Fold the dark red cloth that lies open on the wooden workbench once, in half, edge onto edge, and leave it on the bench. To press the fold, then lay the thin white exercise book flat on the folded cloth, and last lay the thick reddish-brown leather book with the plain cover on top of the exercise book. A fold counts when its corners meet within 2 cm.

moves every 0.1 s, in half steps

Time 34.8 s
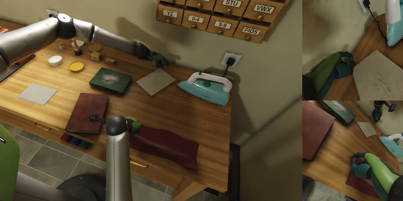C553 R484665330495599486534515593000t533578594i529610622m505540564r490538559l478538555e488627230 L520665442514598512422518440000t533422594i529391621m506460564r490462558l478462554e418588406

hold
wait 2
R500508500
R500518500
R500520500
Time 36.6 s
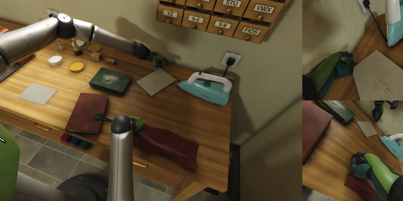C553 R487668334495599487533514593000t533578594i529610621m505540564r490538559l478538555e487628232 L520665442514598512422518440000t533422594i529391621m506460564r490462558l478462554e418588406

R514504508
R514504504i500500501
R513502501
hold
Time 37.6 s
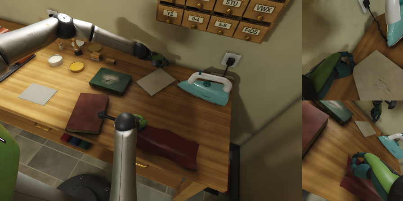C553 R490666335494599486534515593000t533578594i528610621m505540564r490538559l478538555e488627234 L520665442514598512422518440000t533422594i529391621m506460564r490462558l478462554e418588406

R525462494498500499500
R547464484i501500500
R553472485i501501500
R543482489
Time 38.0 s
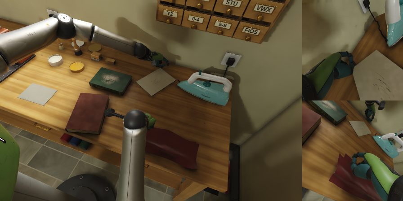C553 R499659332495599486534515593000t533578594i529610621m505540564r490538559l478538555e491622232 L520665442514598512422518440000t533422594i529391621m506460564r490462558l478462554e418588406

R522492495
hold
hold
hold
hold
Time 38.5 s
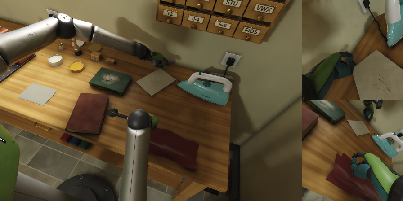C553 R501658332495599486534515593000t533578594i529610621m505540564r490538559l478538555e492621232 L520665442514598512422518440000t533422594i529391621m506460564r490462558l478462554e418588406

R517500492500502500500 L496486485
R537500482500504500500 L490472465
R559500472500506500500 L482468439497500501500
R573500465500508500500 L474474418496500505500
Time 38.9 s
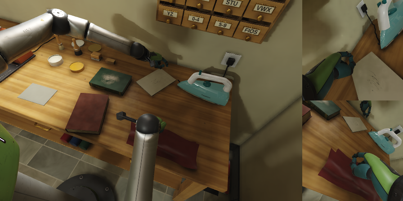C553 R510658327494599486537515592000t533578594i529610621m505540564r490538559l478538555e492620229 L517660432514598510422517440000t533422594i529391621m506460564r490462558l478462554e414585408

R582498465500510500500 L467484408494500508500
R584496466500510500500 L463496404493502510500e481484509
R587496465500508500500 L461502403493502510500e484486506
R586498462500508500500 L459502402493500510500e489490504
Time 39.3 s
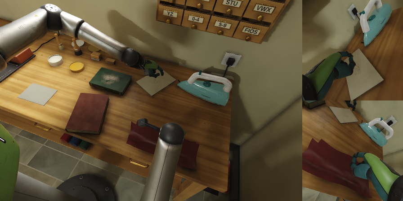C553 R528658319493599486543516589000t533578594i529610621m505540564r490538559l478538555e494617225 L509658411508599506421510440000t533422594i529391621m506460564r490462558l478462554e408582411

R588498461501510498500 L460500405491500509500e492492503
R587500463501510498500 L461500407491502509500e497494501
R577512467500508500500 L458500408493502510500e500496500
R563524472 L458500408493500510500e505496498
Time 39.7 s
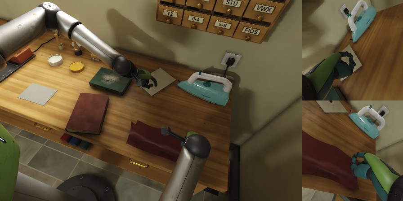C553 R546659312492599487548515586000t533578594i529610621m505540564r490538559l478538555e496614225 L500658391502600502420502440000t533422594i529391621m506460564r490462558l478462554e407580411

R545530479498502499500 L460500409491500509500e512496497
R531528486 L461498407493500510500
R516516494 L463498408493502510500
L464498406493502510500
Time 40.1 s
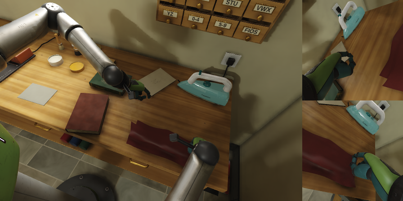C553 R552664309492599486549516586000t533578594i529610621m505540564r490538559l478538555e495614227 L491658371495600496420494441000t533422594i529391621m506460564r490462558l478462554e411580410

R499500502501500498500 L462500406492500512500
L464504406491500511500e541500482
L470518418494502508500e542506480
L474532433e540518481
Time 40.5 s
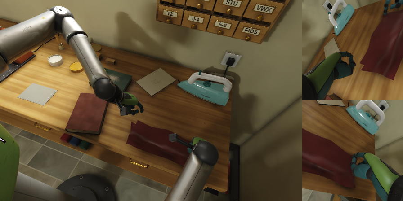C553 R552664309492599487549515586000t533578594i529610621m505540564r490538559l478538555e495615227 L483660352489599492420486442000t533422594i529391621m506460564r490462558l478462554e419581406

R500500500 L482536452499500502500e530522483
L489532471e521520488
L495522487
hold
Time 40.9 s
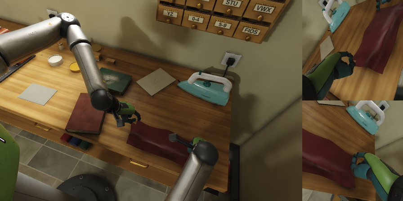C553 R552664309492599487549515586000t533578594i529610621m505540564r490538559l478538555e495615226 L481666346489599492420486441000t533422594i529391621m506460564r490462558l478462554e424585403

hold
hold
L500506500
L499518497
L499526497
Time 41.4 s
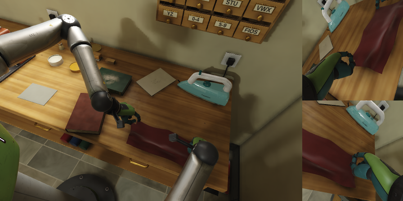C553 R552664309492599487549515586000t533578594i529610621m505540564r490538559l478538555e495615226 L481668346488599492420486442000t533422594i529391621m506460564r490462558l478462554e424587403

L500522500
L500516500
L499514502
L499510502498500504500
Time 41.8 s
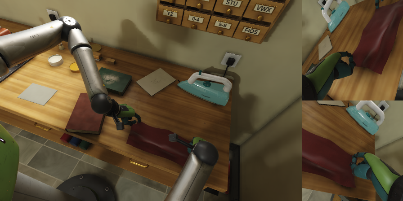C553 R552664309492599487549515586000t533578594i529610621m505540564r490538559l478538555e495615226 L482670346491599492420488441000t533422594i528391621m506460564r490462558l478462554e425588402

L497508501i501499501
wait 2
L499508502
Li501501500
hold
R500508500
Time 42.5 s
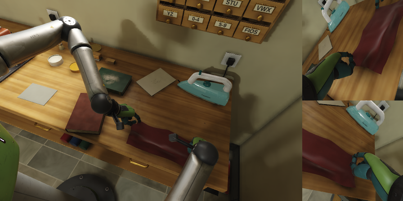C553 R552664309492599487549515586000t533578594i529610621m505540564r490538559l478538555e495615226 L481670346490599492420488441000t533422594i529389621m506460564r490462558l478462554e424588402

R500518500 L499506502
R502524501 Li500501500
R502522501
R500514500
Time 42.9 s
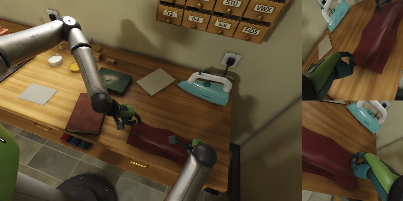C553 R552668309492599487549515586000t533578594i529610621m505540564r490538559l478538555e495616227 L481670346490599492420487441000t533422594i529389621m506460564r490462558l478462554e424588403

R498510499
Li500502501
hold
R501506498
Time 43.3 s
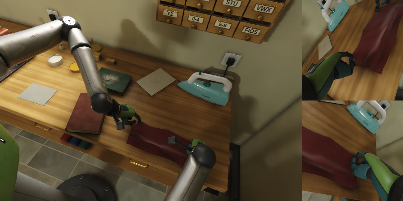C553 R552668309493599488549514586000t533578594i529610621m505540564r490538559l478538555e494617227 L481670346490599492420487442000t533422594i529389621m506460564r490462558l478462554e424588403

R506506496 L497508501
R509506495
R511504494i499500500 Li499502501
R515504491i498499500
